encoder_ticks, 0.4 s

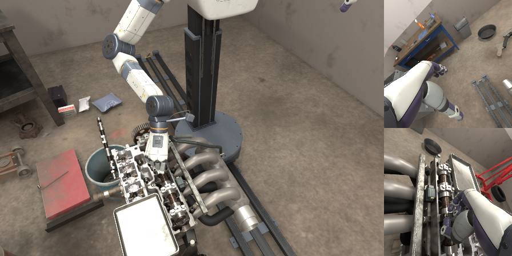R joints -14 40 -3 101 10 -57 51, 433 -442 740, -1 -1 -100, 86 -51 -1, 7, tips 17 32 106, 18 63 108, 7 44 73, -10 40 65, -22 39 58. L joints 88 3 -49 77 40 -110 50, 624 -13 1259, 0 0 -100, -100 0 0, 96, tips 15 12 123, 21 -106 124, 4 -106 125, -13 -107 122, -28 -104 102. Torso joints 750. Base. Camera 920 -562 1474, -61 29 -74, 44 90 -1
1886,2505,2009,3202,2157,1401,2626,7,17,32,106,18,63,108,7,44,73,-10,40,65,-22,39,58,3053,2082,1494,2922,2506,801,2614,96,15,12,123,21,-106,124,4,-106,125,-13,-107,122,-28,-104,102,750,0,0,2048

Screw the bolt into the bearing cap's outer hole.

1925,2773,1805,3122,2593,1751,2217,7,17,31,106,17,63,108,6,44,74,-10,40,65,-21,39,59,3052,2083,1494,2924,2506,800,2615,96,15,12,123,21,-106,124,4,-106,125,-13,-107,122,-28,-104,102,751,0,0,2048
